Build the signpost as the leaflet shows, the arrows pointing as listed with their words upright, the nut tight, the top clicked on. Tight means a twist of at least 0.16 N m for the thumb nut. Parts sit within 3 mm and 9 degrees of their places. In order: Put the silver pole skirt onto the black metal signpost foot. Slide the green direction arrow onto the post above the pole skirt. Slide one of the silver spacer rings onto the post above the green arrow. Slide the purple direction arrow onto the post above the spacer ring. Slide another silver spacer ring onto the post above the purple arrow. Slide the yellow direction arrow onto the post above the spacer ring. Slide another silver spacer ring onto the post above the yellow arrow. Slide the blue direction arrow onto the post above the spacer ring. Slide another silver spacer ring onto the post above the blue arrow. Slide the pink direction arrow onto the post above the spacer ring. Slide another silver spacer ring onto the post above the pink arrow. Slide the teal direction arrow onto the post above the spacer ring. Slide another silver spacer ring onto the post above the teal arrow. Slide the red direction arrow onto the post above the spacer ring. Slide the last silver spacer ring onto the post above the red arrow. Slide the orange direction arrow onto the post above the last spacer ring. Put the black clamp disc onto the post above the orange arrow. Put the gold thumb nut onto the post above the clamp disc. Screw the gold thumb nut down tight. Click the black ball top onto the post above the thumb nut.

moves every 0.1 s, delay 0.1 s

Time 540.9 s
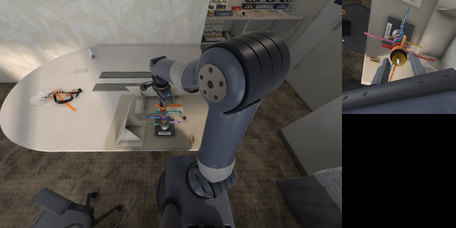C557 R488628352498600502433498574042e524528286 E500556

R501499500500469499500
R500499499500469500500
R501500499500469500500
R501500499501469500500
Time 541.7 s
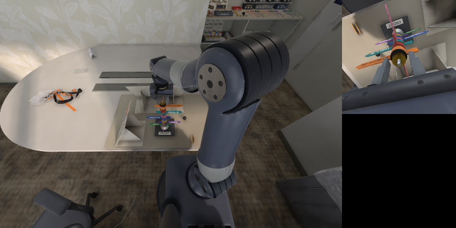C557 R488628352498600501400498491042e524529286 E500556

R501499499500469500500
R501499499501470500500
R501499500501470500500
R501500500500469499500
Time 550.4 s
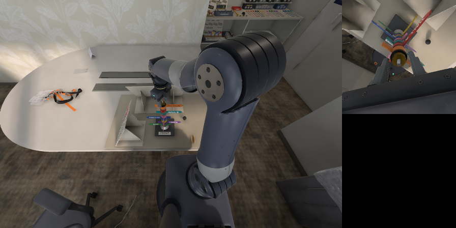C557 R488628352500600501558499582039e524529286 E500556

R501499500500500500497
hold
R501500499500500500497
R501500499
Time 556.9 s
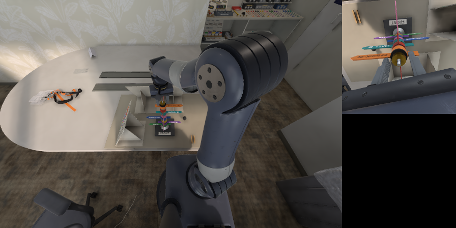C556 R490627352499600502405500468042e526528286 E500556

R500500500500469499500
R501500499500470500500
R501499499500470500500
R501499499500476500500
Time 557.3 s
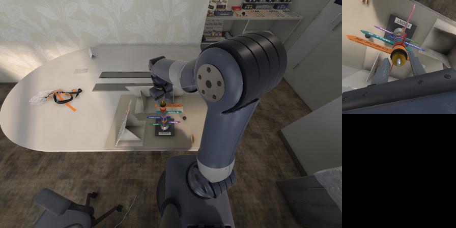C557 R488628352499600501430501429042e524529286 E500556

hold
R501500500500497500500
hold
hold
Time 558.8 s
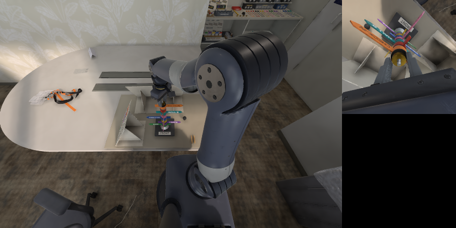C557 R488628352500600502442501419032e524528286 E500556

R501499500500500500497
R501500500500500500497
R501500499500500500497
R501500499500500500497
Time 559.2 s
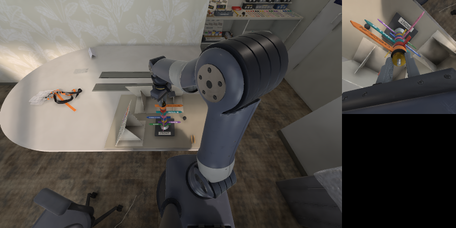C557 R488628352500600502442501419027e524528286 E500556

hold
R501500500500500500497
R501500500500500500497
hold
R501500499500500500497
hold
hold
hold
hold
hold
R501499500
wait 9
R501499500500503501500
R501499500500509501500
R501499499500514500500
R501499499500516500500
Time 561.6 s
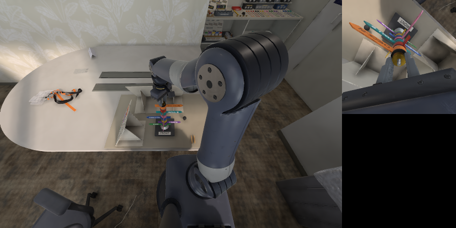C557 R488628352500600502435501424027e524529286 E500556

R501499499500516500500
R501499499500515500500
R501499499500515501500
R501499499500515501500
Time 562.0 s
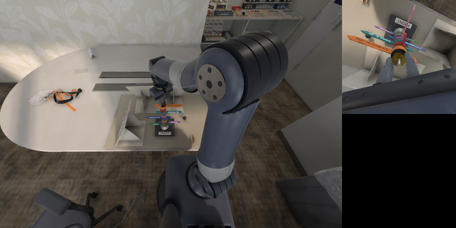C556 R490627352500600502419501441027e526528286 E500556

R501499500500515500500
R501499500500515500500
R501499500500516501500
R501499499500516501500
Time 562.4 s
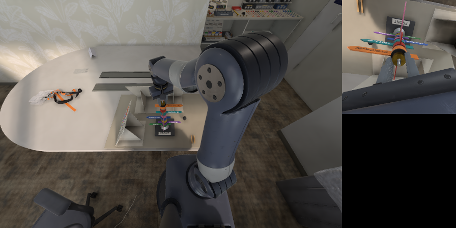C557 R488628352500600502408501461027e524529286 E500556

R501500499500515500500
R501500499500515500500
R501500500500515501500
R501500500500516501500
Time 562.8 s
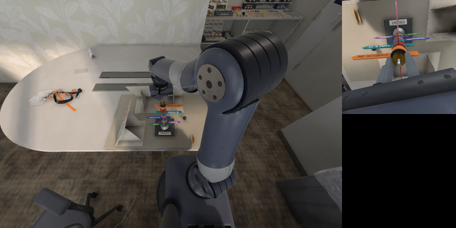C556 R490627352500600502401500484027e526528286 E500556

R501499500500516500500
R501499499500515500500
R501499499500511501500
R501499499500506501500
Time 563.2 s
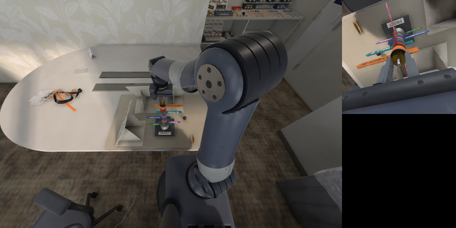C557 R488628352500600502400500506027e524529286 E500556

hold
hold
R501499500500503500500
R501499500500515500500
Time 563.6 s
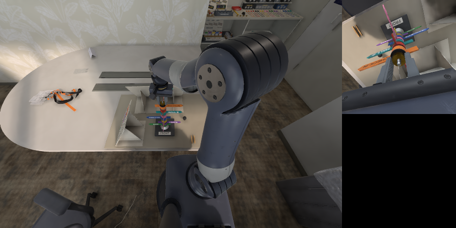C556 R490627352500600502400500510027e526528286 E500556

R501500500500527501500
R501500499500533501500
R501500499500535501500
R501499499500535500500
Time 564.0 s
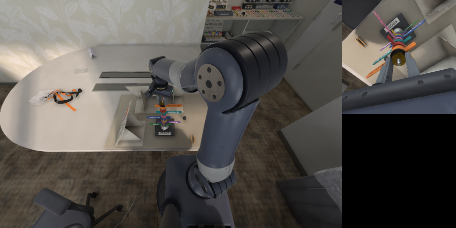C557 R488628352500600502412499547029e524529286 E500556

R501499500500533501500
R501499500500525501500
R501500500500517501506
R501500499500512500500
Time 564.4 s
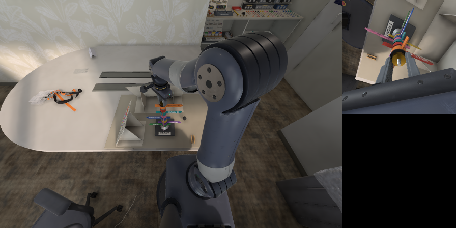C557 R488628352500600501439499579028e524529286 E500556

R501500499500511500500
R501500499500511500506
R501500500500511500500
R501499500500512500500
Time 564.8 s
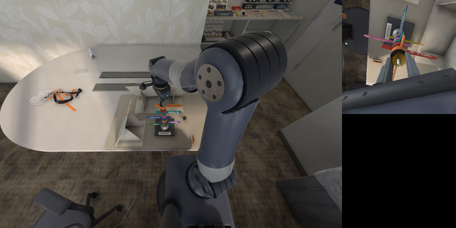C557 R488628352500600501452499588028e524529286 E500556

R501499499500512501500
R501499499500512501500
R501499500500512500506
R501500500500513500500
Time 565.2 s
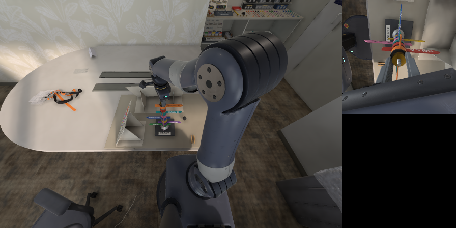C556 R490627352500600501468499595029e525528286 E500556

R501500499500513500500
R501500499501512500506
R501499499500511500500
R501499500500512501500
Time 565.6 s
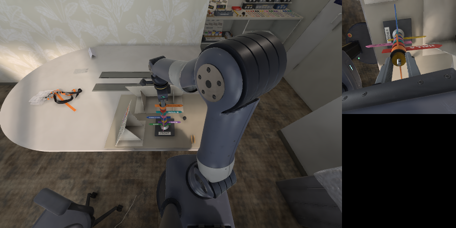C557 R488628352500600502485498599029e524529286 E500556

R501499500500512501500
R501499500500511500500
R501500500500513500500
R500500499500521500500
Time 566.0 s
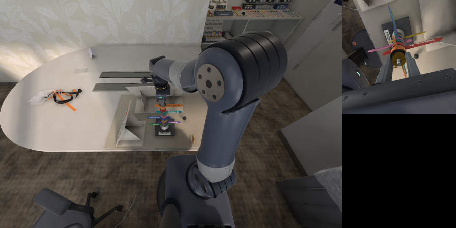C557 R488628352500600501502499600029e524529286 E500556

R501500500500529501500
R501500499500531501500
R502499499500520500506
R501499499500507500506
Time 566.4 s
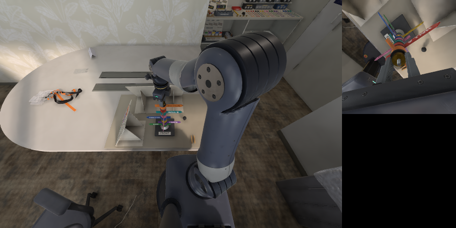C557 R488628352499600501540499592029e524529286 E500556

hold
hold
hold
hold
R501499499500500500515
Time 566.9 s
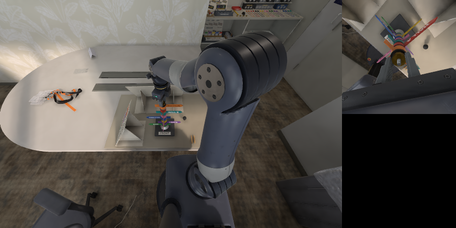C556 R490627352500600501542499591028e525528286 E500556

R501499499500500500514
hold
R501500500
hold
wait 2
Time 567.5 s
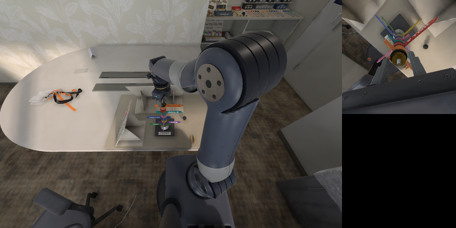C557 R488628352500600501542499591042e524529286 E500556

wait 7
R501499499500493500500
R501499499500481500500
R501500499500472500500
R501500500500470500500
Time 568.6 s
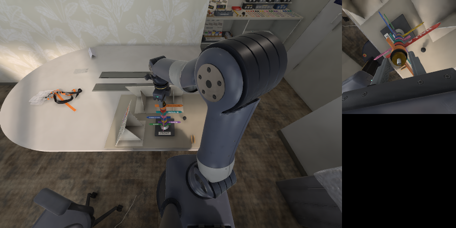C557 R488628352500600501519499598042e524529286 E500556

R501500500500469500500
R501499500500469499500
R501499499501469499500
R500499499500470500500
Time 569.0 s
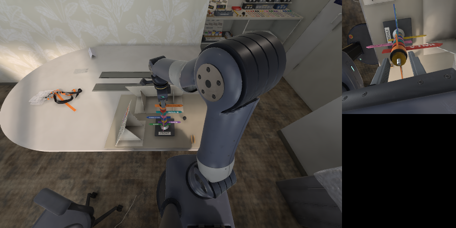C557 R488628352500600501473499596042e524529286 E500556

R501499499500469500500
R501500500500469500500
R501500500500469500500
R501500500500470499500
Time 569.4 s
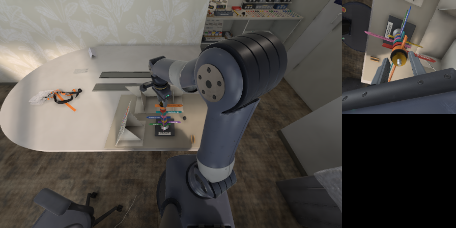C557 R488628352500600501432499574042e524529286 E500556

R501499500500469499500
R501499499500469500500
R501500499500469500500
R501500500501469500500
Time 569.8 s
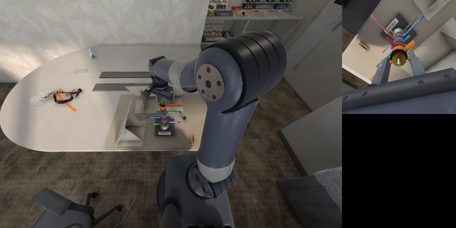C557 R488628352500600501406500535042e524529286 E500556

R501499500500470500500
R501499500500470499500
R501500500500470499500
R501500499500470500500
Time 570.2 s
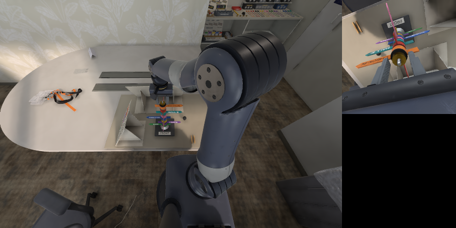C557 R488628352500600502400501490042e524529286 E500556

R502499499500469500500
R501499500500469500500
R501499500500469500500
R501500499501469500500
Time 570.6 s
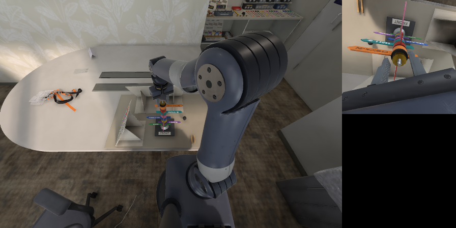C557 R488628352500600501416501446042e524529286 E500556

R501500499501469499500
R500499500500469499500
R500499500500470500500
R501500500500477500500
